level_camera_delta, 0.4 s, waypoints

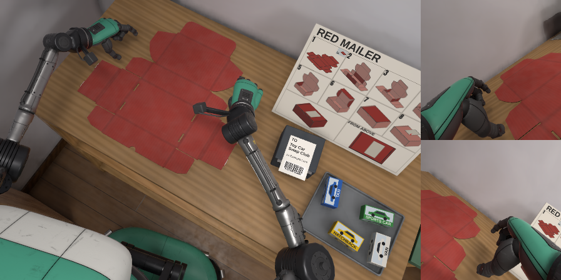R 88 844 438, -3 95 30, 31 -28 91, 51, tips 15 2 125, 15 92 126, 6 43 75, -10 40 66, -21 39 59. L -252 879 639, 35 92 16, -59 35 -73, 51, tips 15 -2 124, 15 -92 125, 6 -44 75, -10 -40 66, -21 -39 60. Base. Camera 960, 1 94 34, 100 -2 0

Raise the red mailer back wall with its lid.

R490552527512500502501t500500500i500500500m500500500r500500500l500500500 L499517515502501498501i500500500m500500500r500500500l500500500 B500500500
